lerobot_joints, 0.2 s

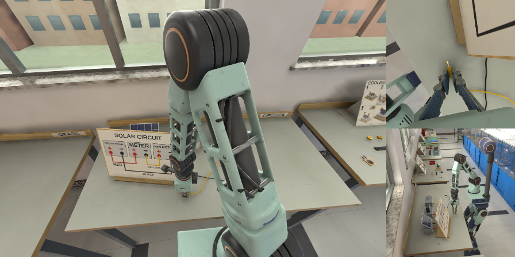R joints -26 31 3 143 -13 7 -40, 283 138 33, 0 0 -100, 99 -16 0, 10. Torso joints 389. Base. Camera 2 129 728, 70 -6 -71, -9 -100 0
{"j1.pos": -25.9, "j2.pos": 30.5, "j3.pos": 2.9, "j4.pos": 142.8, "j5.pos": -12.7, "j6.pos": 6.7, "j7.pos": -39.9, "grip.pos": 7, "t1.pos": 389.0, "forward.pos": 0.0, "left.pos": 0.0, "turn_left.pos": 0.0}

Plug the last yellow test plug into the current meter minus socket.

{"j1.pos": -22.0, "j2.pos": 25.9, "j3.pos": 4.7, "j4.pos": 142.3, "j5.pos": -9.2, "j6.pos": 12.2, "j7.pos": -37.9, "grip.pos": 0, "t1.pos": 389.0, "forward.pos": -0.1, "left.pos": 0.0, "turn_left.pos": 0.0}
